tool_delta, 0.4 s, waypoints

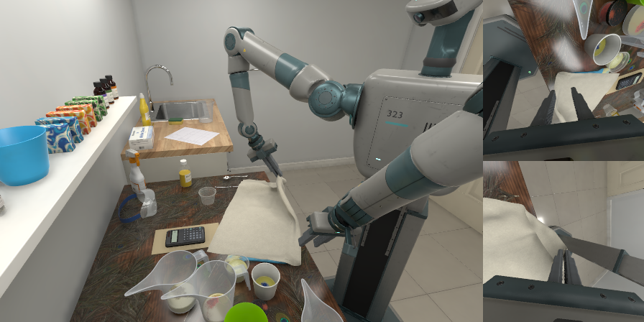R 169 588 990, 56 82 -6, 80 -56 -21, 5. L 208 579 567, -24 87 43, -97 -21 -13, 40. Camera 1508, 0 46 89, 100 0 0

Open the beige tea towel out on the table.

R466448501517490477495 L492507499504503424500
